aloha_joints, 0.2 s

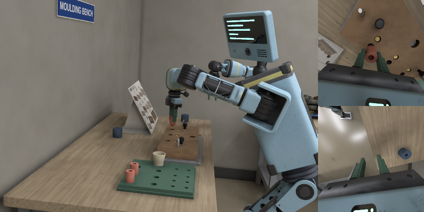R joints 151 73 -112 111 -77 97 116, 431 -402 171, -1 0 -100, 98 20 -1, 33. L joints 135 10 -110 79 -69 78 109, 541 24 102, -1 1 -100, -71 70 1, 31. Torso joints 406. Base. Camera -59 1699 519, 37 -91 -19, -92 -39 6
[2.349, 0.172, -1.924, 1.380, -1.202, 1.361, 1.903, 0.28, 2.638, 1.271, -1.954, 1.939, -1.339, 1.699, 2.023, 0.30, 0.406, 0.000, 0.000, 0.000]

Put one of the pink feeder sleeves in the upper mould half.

[2.347, 0.173, -1.925, 1.379, -1.204, 1.359, 1.902, 0.01, 2.638, 1.271, -1.954, 1.939, -1.339, 1.699, 2.023, 0.30, 0.406, 0.000, 0.000, 0.000]
